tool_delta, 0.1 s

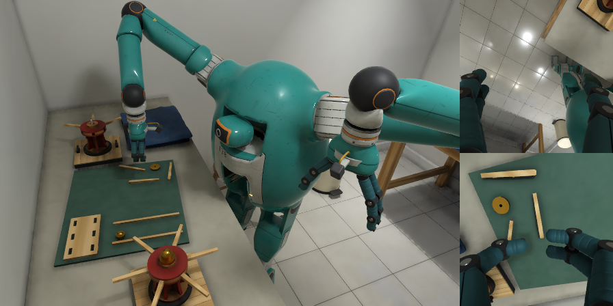R -286 669 929, -1 100 1, 10 1 -100, 22, tips 0 -20 129, 12 19 130, -12 19 130. L 230 425 462, 0 100 0, -75 0 66, 126, tips 0 75 145, 12 -74 147, -12 -74 147. Base. Camera 792, 2 57 82, 100 -4 0

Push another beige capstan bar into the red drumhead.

R507506543499500488501t500500500i500500500m500500500 L501500500500500500500 B500500500
